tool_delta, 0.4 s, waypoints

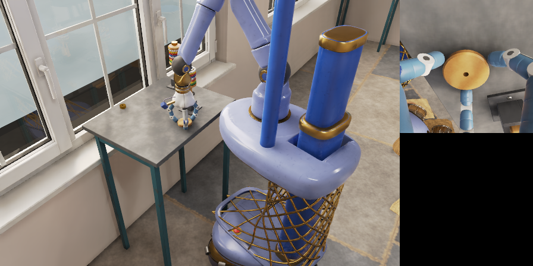R -79 795 1139, 0 100 0, -14 0 99, 61, tips 0 -39 142, 33 19 142, -33 19 142. Base. Camera 1609, -1 60 80, 100 2 0

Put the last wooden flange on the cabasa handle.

R500500503500500500499t500502497i498499496m502499496 B500500500
